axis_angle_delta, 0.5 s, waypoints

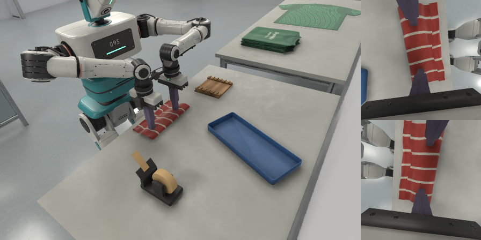R 430 -88 28, 0 0 -100, 99 11 0, 0. L 416 68 28, 0 0 -100, -99 -11 0, 0. Base. Camera 1065 -519 659, -57 53 -63, 73 68 -8

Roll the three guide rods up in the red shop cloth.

right position: 0.4 0.1 -0.2
left position: 0.5 0.1 -0.2
base: 0.0 0.0 0.0
